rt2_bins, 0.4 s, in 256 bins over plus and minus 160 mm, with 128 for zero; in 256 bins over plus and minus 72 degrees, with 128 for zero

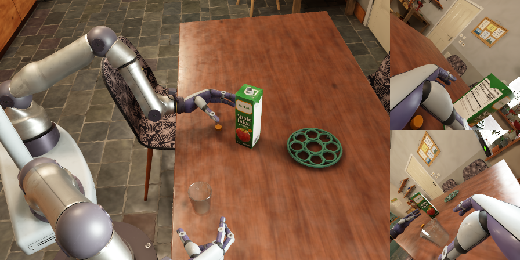R 337 -484 825, 34 89 -29, 93 -35 0, 104, tips 17 -8 137, 28 112 138, 6 112 138, -11 31 88. L 639 -143 863, 44 -89 -14, -90 -45 0, 106, tips 17 12 136, 28 -115 137, 6 -116 138, -18 -116 134. Camera 128 -947 1697, 31 65 -70, 86 -50 -8

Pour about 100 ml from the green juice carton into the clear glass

0 156 170 122 128 128 126 21 128 131 128 128 126 128 128 125 128 128 128 128 143 97 124 128 128 128 8 128 123 129 128 131 129 128 130 128 128 131 128
